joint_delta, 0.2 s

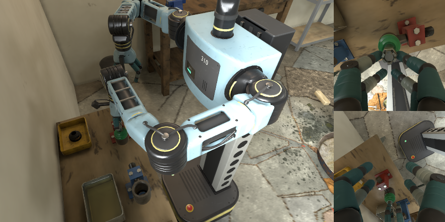R joints 88 78 -76 143 -81 97 95, 309 -238 226, 0 1 -100, -87 50 1, 56, tips 19 -36 131, 19 36 131, -19 37 131, -19 -36 131. L joints 84 9 -88 96 -96 91 -20, 392 -52 155, 0 0 -100, -29 -96 0, 20, tips 19 18 131, 19 -18 131, -19 -11 129, -19 11 129. Torso joints 731. Base. Camera 457 494 778, -28 -63 -72, -91 41 0

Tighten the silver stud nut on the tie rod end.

R500500500499500500500501t500500500i500500500m500500500r500500500 L506511495502506495276485t500493498i500512496m500505498r500496499
